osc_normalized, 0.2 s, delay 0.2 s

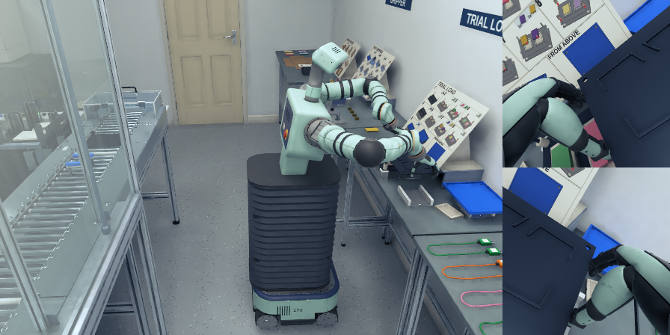R 453 -287 122, 0 24 -97, 100 -8 -2, 64, tips 6 2 104, 15 80 105, 4 77 105. L 453 -67 123, 0 -14 -99, -100 -7 1, 70, tips 12 3 105, 17 -80 105, 3 -80 105. Base. Camera -231 -1599 877, 1 88 -47, 100 -3 -3

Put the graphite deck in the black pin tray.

[0.000, 0.264, -0.002, 0.000, 0.000, 0.000, -0.61, -0.002, -0.009, -0.001, 0.000, 0.000, 0.000, 0.000, 0.000, 0.000, -0.001, 0.264, -0.002, 0.000, 0.000, 0.000, -0.36, -0.005, -0.015, 0.000, -0.001, 0.011, 0.000, 0.000, 0.000, 0.000, 0.000, 0.000, 0.000]
